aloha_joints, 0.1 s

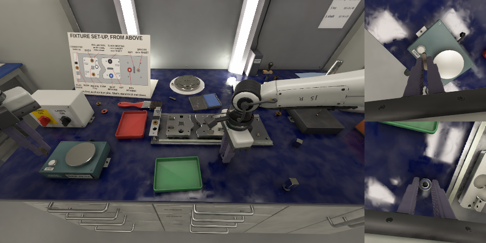R joints 101 35 -116 104 -86 69 -30, 441 -154 19, 0 0 -100, 99 11 0, 27. L joints 116 78 -111 110 96 -92 87, 396 403 128, 0 0 -100, 83 -56 0, 9. Torso joints 378. Base. Head 0 46. Camera 151 0 488, 70 0 -72, 0 -100 0
[2.017, 1.358, -1.931, 1.913, 1.683, -1.612, 1.522, 0.07, 1.761, 0.607, -2.022, 1.820, -1.496, 1.206, -0.517, 0.21, 0.378, 0.000, 0.000, 0.000, -0.002, 0.797]

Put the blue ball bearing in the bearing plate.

[2.017, 1.359, -1.931, 1.913, 1.683, -1.612, 1.522, 0.05, 1.779, 0.615, -2.010, 1.829, -1.479, 1.226, -0.520, 0.17, 0.378, 0.000, 0.000, 0.000, -0.003, 0.797]
